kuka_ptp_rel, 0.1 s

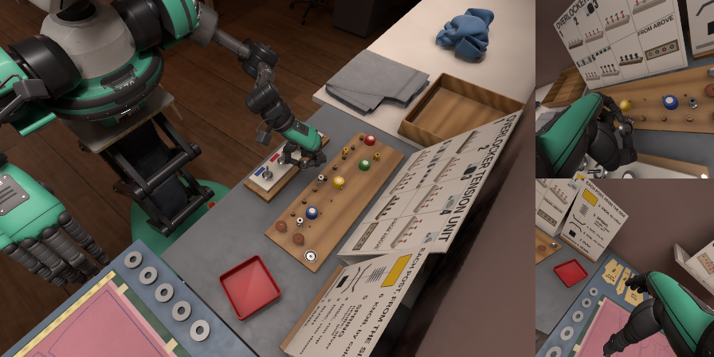R joints 88 75 -47 123 -100 93 -137, 452 -281 1122, 0 0 -100, 100 0 0, 96, tips 15 -12 123, 21 106 124, 4 106 125, -13 107 122, -28 104 102. L joints 46 38 -40 114 18 -101 72, 533 191 889, 4 -4 -100, -86 -51 -1, 14, tips 18 -26 107, 17 -66 108, 7 -44 65, -10 -42 58, -22 -41 52. Torso joints 229. Base. Camera 793 -237 1525, -39 43 -81, 76 65 -3

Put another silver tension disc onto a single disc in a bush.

L: PTP_REL {A1 -3.04, A2 3.02, A3 1.62, A4 4.39, A5 1.56, A6 1.29, A7 -0.53}
L: GRIP(0.0)
